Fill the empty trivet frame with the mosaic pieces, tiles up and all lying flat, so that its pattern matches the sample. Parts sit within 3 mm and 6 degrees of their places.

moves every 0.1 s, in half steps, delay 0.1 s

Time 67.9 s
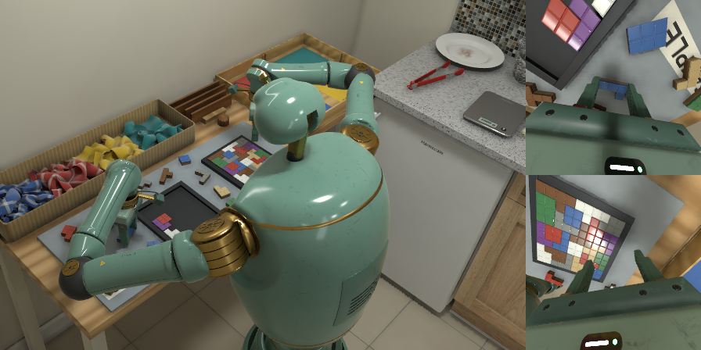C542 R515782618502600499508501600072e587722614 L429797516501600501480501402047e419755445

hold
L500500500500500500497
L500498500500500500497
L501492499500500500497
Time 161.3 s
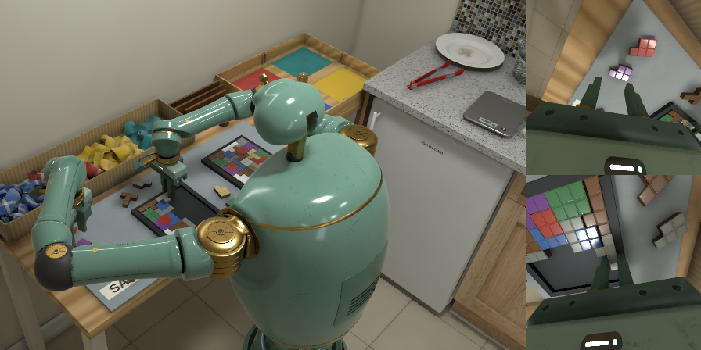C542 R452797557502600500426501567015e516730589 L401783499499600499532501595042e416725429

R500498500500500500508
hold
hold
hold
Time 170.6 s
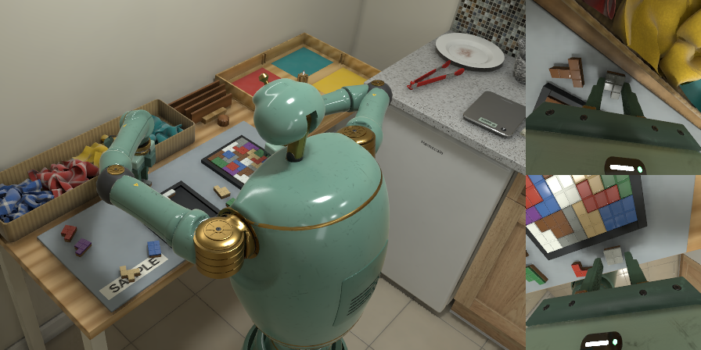C542 R534794583501600498573501568040e601733610 L431797567499600499531501595031e430732496

hold
L500500500500500500497
L501500499500500500497
L501498499500500500497
L501498499500500500497
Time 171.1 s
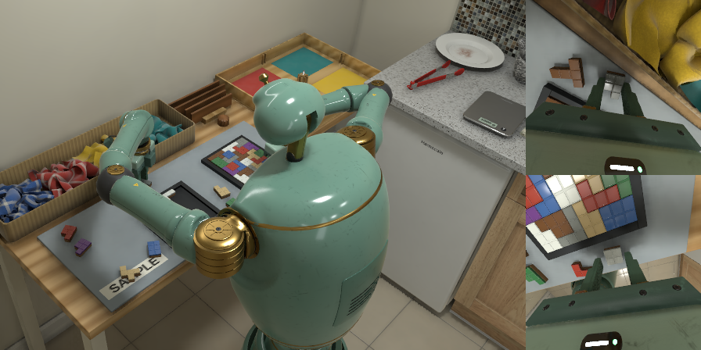C542 R534794583501600498573501568040e601733610 L431797567499600499531501595031e430733496

L500498500500500500497
L500500500500500500497
L501500499500500500497
L501496499500500500497
L501488499
L500480500
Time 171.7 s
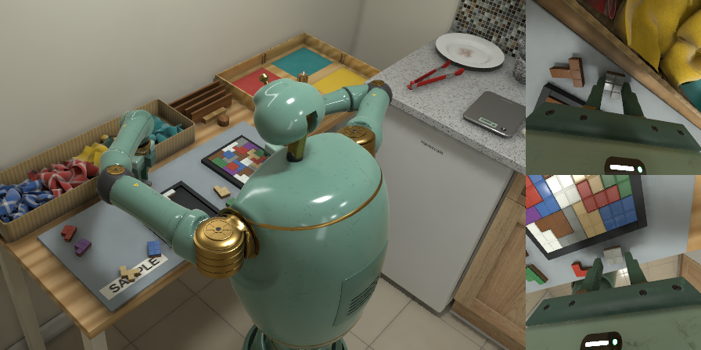C542 R534794583501600498573501568040e601733610 L431797567499600499531501595031e430732496

L500472500
L501470499500502500500
L506472497500508500500
L510478496500518500500
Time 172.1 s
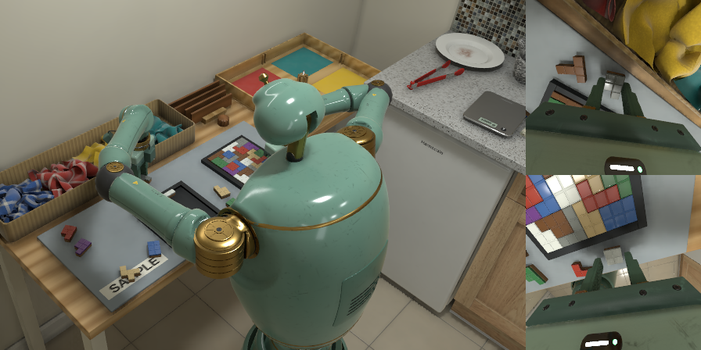C542 R534794583501600498573501568040e601733610 L431792567499600499532501595031e430730496

L513480496499526501497
L516484497500530500497
L519488497500534500500
L517494495500538500497
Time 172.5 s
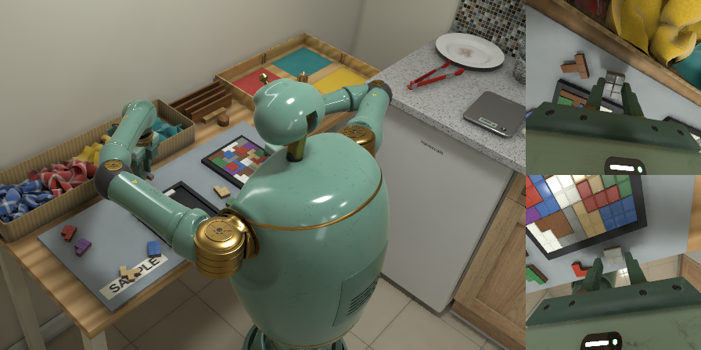C542 R534794583501600498573501568040e601733610 L433788567498600499547501588031e429728495

L520498495500538500500
L520498495500538500497
L520498495500538500497
L519498494500538500500
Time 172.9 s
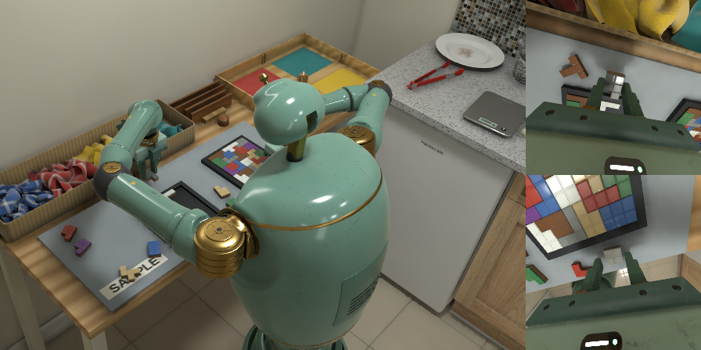C542 R534794583501600498573501568040e601733610 L437787566498600500572501570031e429729495

L520500493500538500500
L520498493500538500500
L519498494500538500500
L520498495499538499500
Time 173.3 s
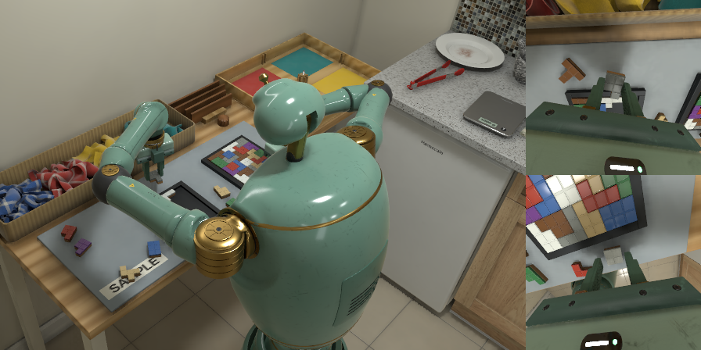C542 R534794583501600498573501568040e601733610 L441787564498600501588501547031e428731494

L522500494499538499500
L522498494500538500500
L520498495500536500500
L520498495500536500500
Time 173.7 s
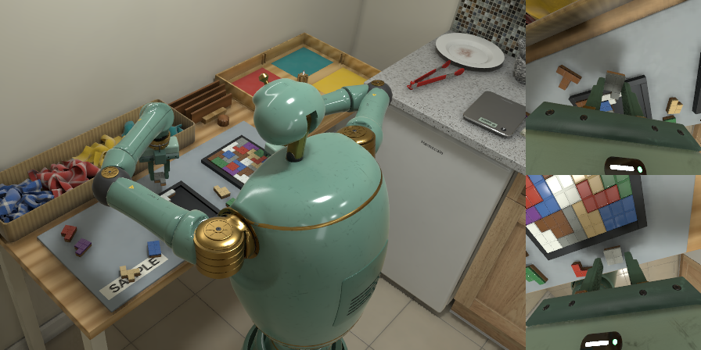C542 R534794583501600498573501568040e601733610 L444787563499600501597501524031e428732494

L520500495500538500500
L519500494500538500500
L520500493500538500500
L520500493500538500500
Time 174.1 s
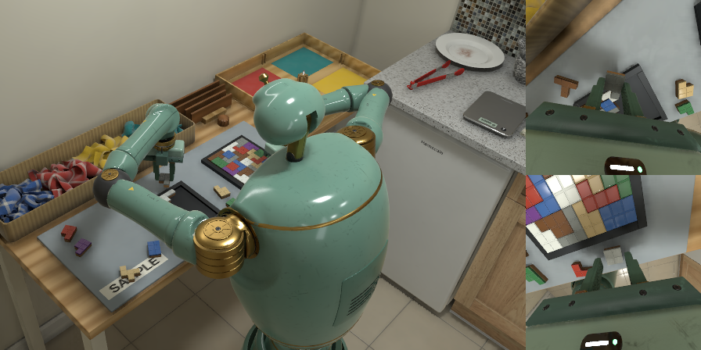C542 R534794583501600498573501568040e601733610 L448787563499600501600501497031e429734494

L519498494500538500500
L519498494500538500500
L520498495500538500500
L520502495500538500500
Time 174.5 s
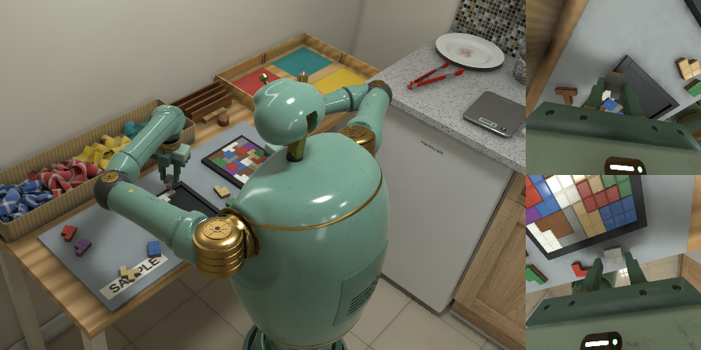C542 R534794583501600498573501568040e601733610 L452787562499600501595501470031e429735494

L520502495500538500500
L520504495500536500500
L519506497500532500500
L514508495500528500500
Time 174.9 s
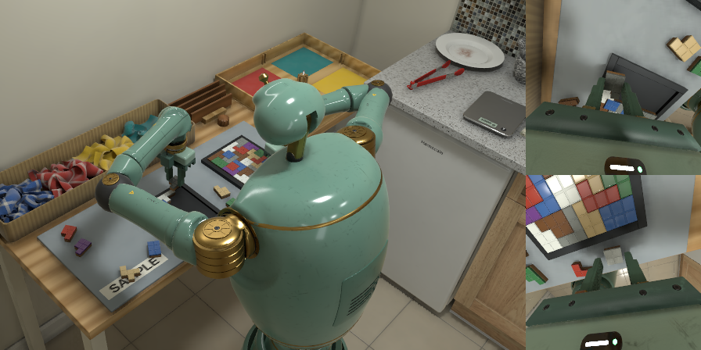C542 R534794583501600498573501568040e601733610 L456788561500600502582501442031e430738495

L512510495500520500500
L507512496500512500500
L504512499500506500500
L501510499
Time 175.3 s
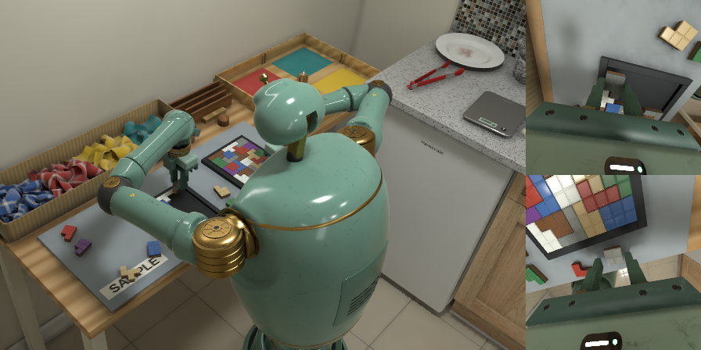C542 R534794583501600498573501568040e601733610 L458791561500600502574501432031e430740495

L500508500
L499504499
hold
hold
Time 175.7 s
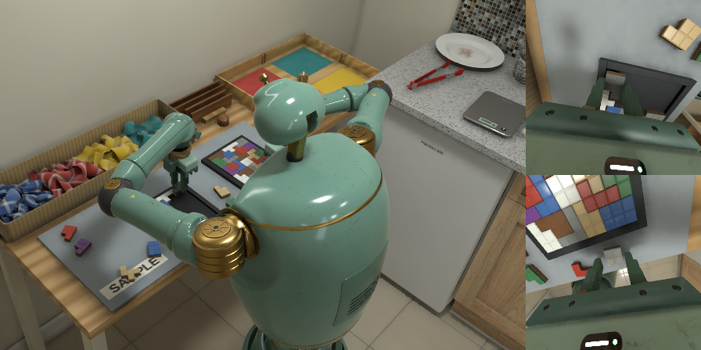C542 R534794583501600498573501568040e601733610 L458792561500600502573501432031e430741495

hold
L501500499
L500504500
L500508500
L500510500
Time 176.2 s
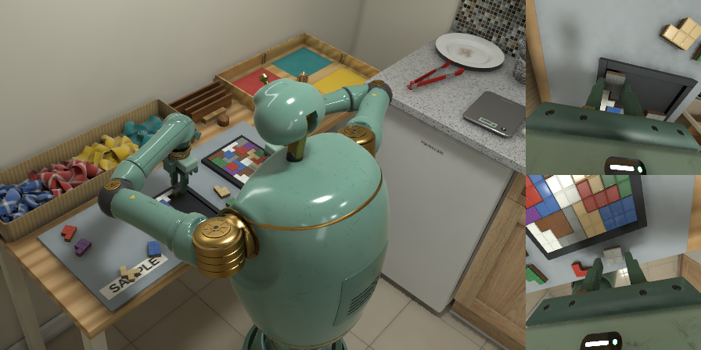C542 R534794583501600498573501568040e601733610 L458793561500600502573501432031e430742495

L500510500
L500508500
L500506500
L500504500
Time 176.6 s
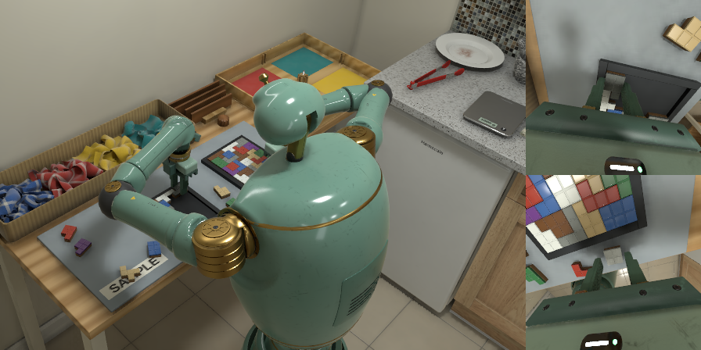C542 R534794583501600498573501568040e601733610 L458795561500600502573501432031e431743495

L500504500
hold
hold
L500498500
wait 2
L500498500500500500514
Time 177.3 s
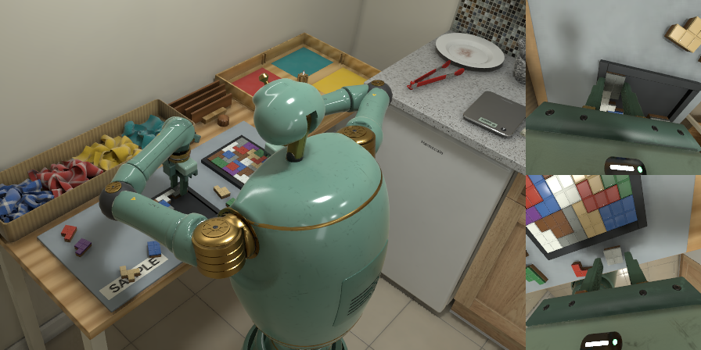C542 R534794583501600498573501568040e601733610 L458796561500600502573501432031e431744495

L500498500500500500507
L501500499500500500497
L501500499
L501500499500500500496
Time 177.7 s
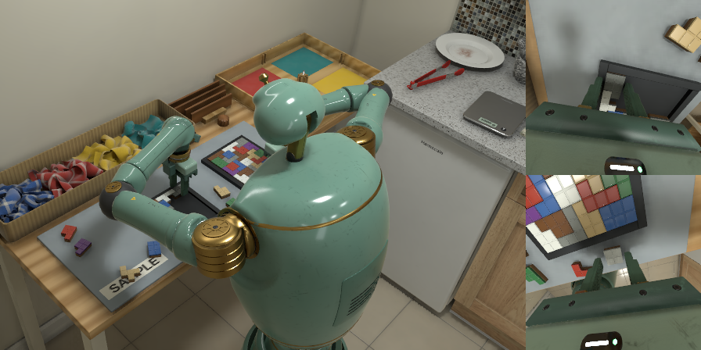C542 R534794583501600498573501568040e601733610 L458796561500600501573501432042e431744495

hold
L500498500
L500496500
L500490500
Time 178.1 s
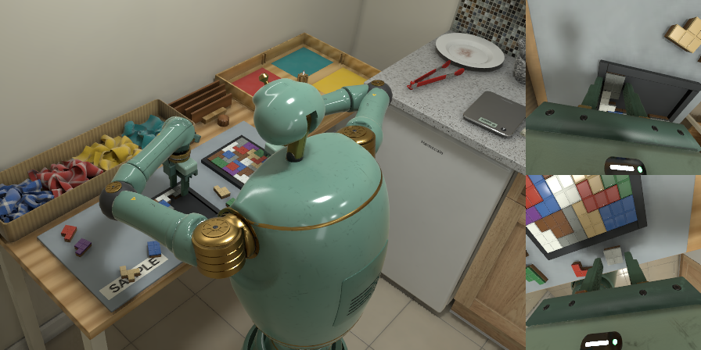C542 R534794583501600498573501568040e601733610 L458796561500600501573501432038e431744495

L501486499
L500484497
L500486497
L501488499
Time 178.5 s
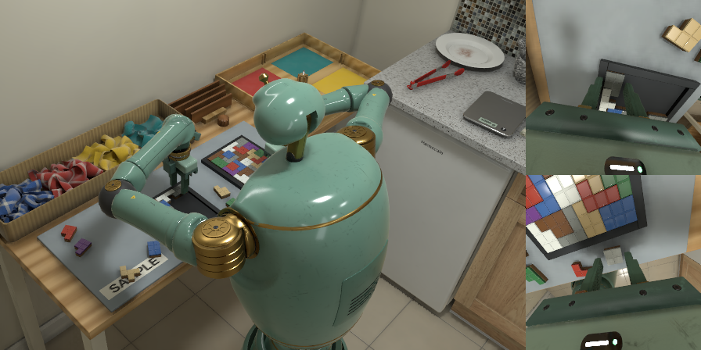C542 R534794583501600498573501568040e601733610 L458793561500600501573501432038e431742495

hold
hold
hold
L489488491
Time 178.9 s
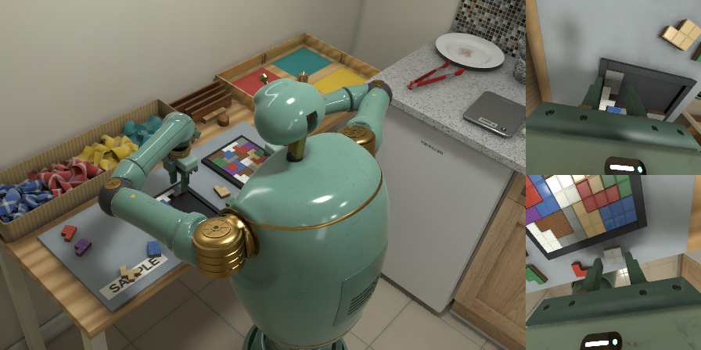C542 R534794583501600498573501568040e601733610 L458792561500600501573501432038e430741495

L477478478500496500500
L462476464501494501500
L452480452500492500500e465494448
L442486442500492500500
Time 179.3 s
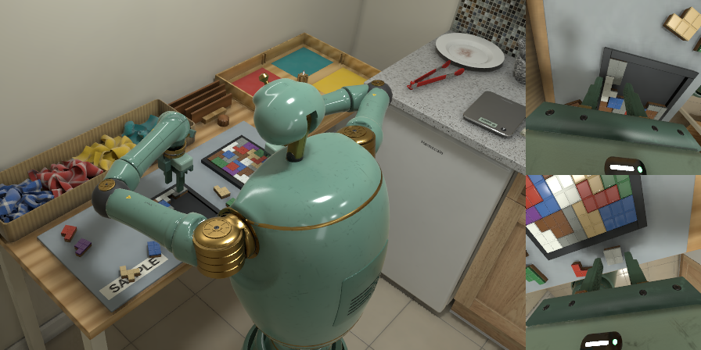C542 R534794583501600498573501568040e601733609 L453789557500600502575502434038e427739490

L437492436500490500500
L434496433500490500500
L434500433499490499500
L433502434497490500500
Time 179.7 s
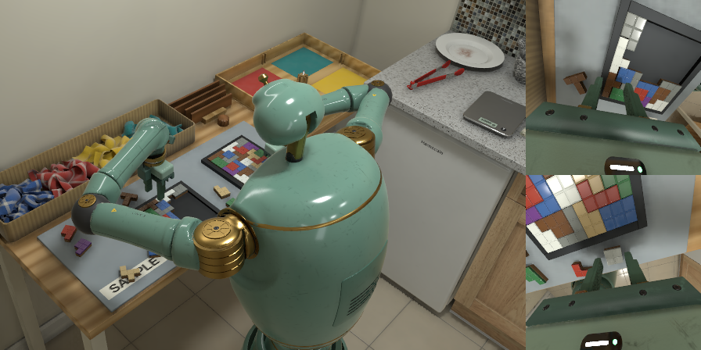C542 R534794583501600498573501568040e601734610 L441787544500600503579502439038e419738476

L433500434499490501500
L436498434500490500500
L437496433500490500500
L437498433497490500500
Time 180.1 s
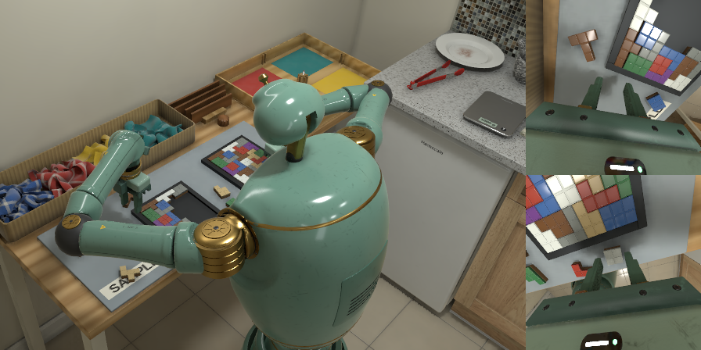C542 R534794583501600498573501568040e601734610 L427787530500600502583502445038e415738459

L436500434499490501500
L434504436500488500500e502506434
L434506436500490500500e505508439
L440510439499490501500
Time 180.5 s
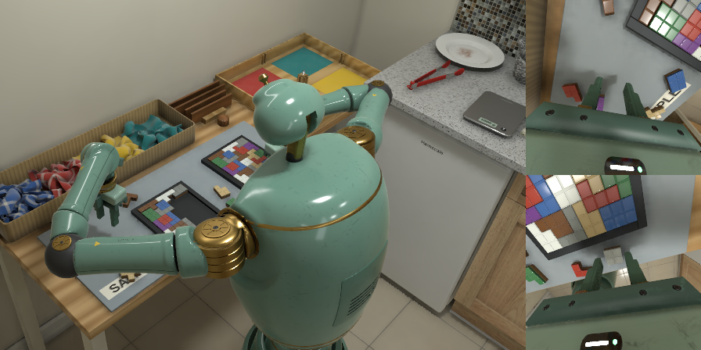C542 R534794583501600498573501568040e601733610 L411787515500600502588501452038e414738442

L446514443499492501500
L458518457500494500500
L470520470500496500500
L484518485
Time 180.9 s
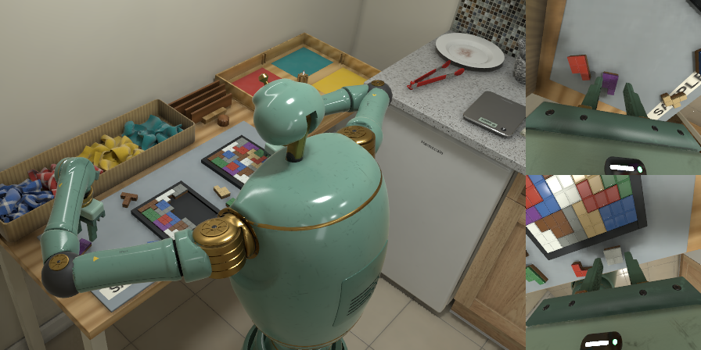C542 R534794583501600498573501568040e601733610 L402790505500600502590501456038e415739435

L496512496
L500508500
L500506500
L500502500500498500500
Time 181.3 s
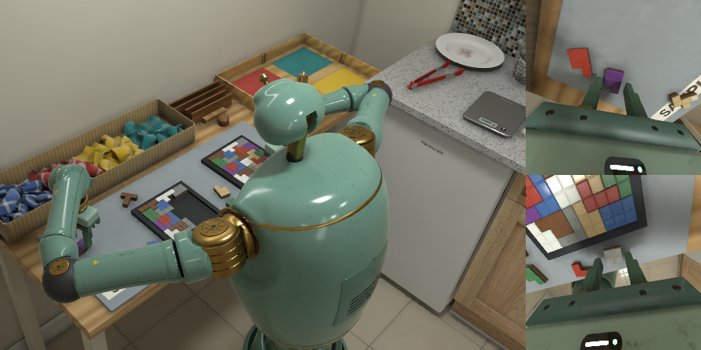C542 R534794583501600498573501568040e601733610 L400793503499600502590501457038e416740433

hold
hold
hold
L501506501
L501510501
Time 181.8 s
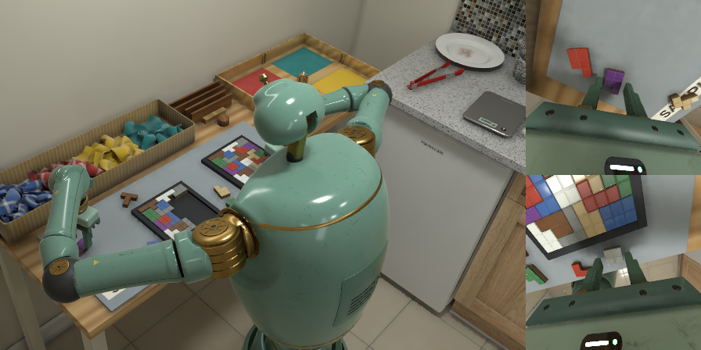C542 R534794583501600498573501568040e601733610 L400794503500600502591501458038e416740433

L501512501
L500512500
L501510499
L501506499
